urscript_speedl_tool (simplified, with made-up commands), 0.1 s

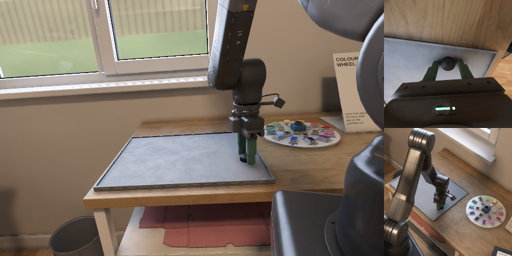R 135 289 577, 1 100 0, 19 0 -98, 50. Base. Camera 312, -2 32 95, 100 7 0

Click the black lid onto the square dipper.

speedl(in_tool([0.000, 0.000, 0.000, 0.00, 0.00, 0.00]), a=5)
rq_move(199)
set_base([0.000, 0.000, 0.00])
